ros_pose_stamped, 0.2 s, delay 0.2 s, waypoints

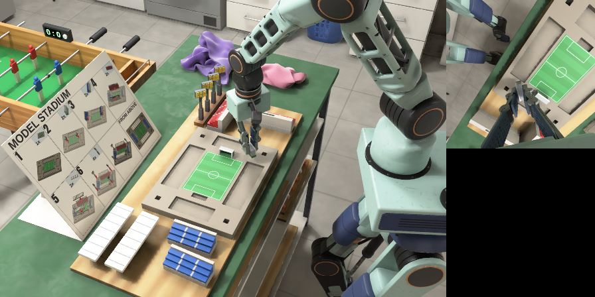R 376 -130 87, -5 -5 -100, 86 51 -7, 12. Base. Camera 379 912 1016, 5 -74 -67, -100 -7 0
pose: {position: {x: 0.3761, y: -0.1296, z: 0.0872}, orientation: {x: -0.495, y: -0.868, z: 0.035, w: 0.011}}
gripper: {position: 0.0124}
base: {forward: 0.0000, left: 0.0000, turn_left: 0.000}

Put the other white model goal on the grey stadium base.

pose: {position: {x: 0.4398, y: -0.0556, z: 0.0918}, orientation: {x: -0.334, y: -0.941, z: 0.049, w: 0.033}}
gripper: {position: 0.0073}
base: {forward: -0.0005, left: -0.0002, turn_left: 0.000}
